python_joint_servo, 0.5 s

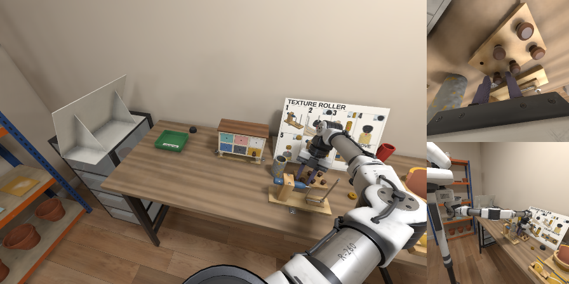R joints 58 92 -103 59 108 -98 -152, 747 -290 38, -30 16 -94, -48 -88 0, 33. Torso joints 657. Base. Camera 253 14 617, 75 12 -65, 16 -99 0
arm.servo_j([1.018, 1.614, -1.799, 1.032, 1.885, -1.704, -2.653])
arm.gripper.move(0.033)
torso.move(0.657)
base.move(0.000, 0.000, 0.000)

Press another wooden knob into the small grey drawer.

arm.servo_j([1.021, 1.620, -1.792, 1.036, 1.888, -1.712, -2.650])
arm.gripper.move(0.000)
